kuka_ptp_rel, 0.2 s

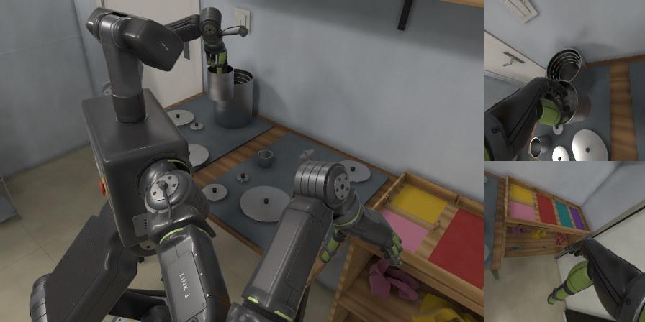R joints 115 104 -79 132 -97 93 -138, 310 -427 1071, 0 0 -100, 96 -29 0, 96, tips 15 -12 123, 21 106 124, 4 106 125, -13 107 122, -28 104 102. L joints 108 73 -82 111 75 -112 85, 416 404 1080, -9 -13 -99, -56 -82 16, 17, tips 18 -43 118, 24 -82 125, 6 -67 124, -10 -40 66, -22 -39 60. Torso joints 380. Base. Camera -101 -727 1611, 39 71 -59, 89 -46 2

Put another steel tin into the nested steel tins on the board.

L: PTP_REL {A1 2.31, A2 -1.65, A3 2.04, A4 -6.39, A5 -0.41, A6 -1.27, A7 -8.18}
L: GRIP(75.9)
L: SET_middle({middle_x -0.4, middle_y -1.6, middle_z -0.6})
